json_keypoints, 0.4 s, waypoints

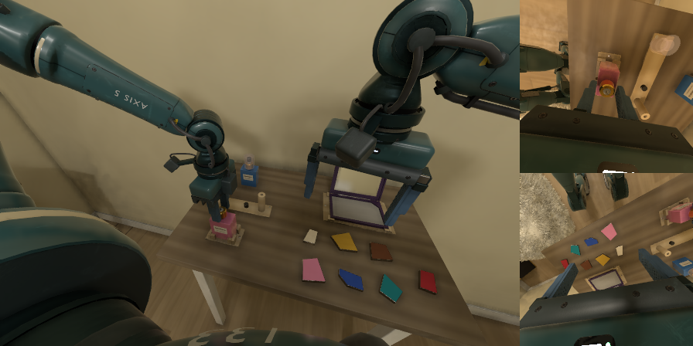R 352 15 1016, 0 0 -100, 0 100 0, 110. L 333 268 882, 0 0 -100, 99 17 0, 35. Base. Camera 106 41 1228, 71 37 -60, 47 -88 0
{"right": {"points": [351.9, 14.4, 1135.7, 351.8, -50.5, 1015.6, 351.9, 79.5, 1015.7]}, "left": {"points": [332.4, 267.7, 1002.0, 359.5, 272.4, 882.0, 305.7, 263.4, 881.9]}, "base": [0.0, 0.0, 0.000]}

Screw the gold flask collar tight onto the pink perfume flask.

{"right": {"points": [352.0, 14.3, 1135.7, 351.9, -50.5, 1015.7, 352.0, 79.5, 1015.8]}, "left": {"points": [332.6, 267.0, 1001.9, 355.6, 270.9, 881.9, 310.0, 263.4, 881.8]}, "base": [-0.6, -0.2, 0.000]}
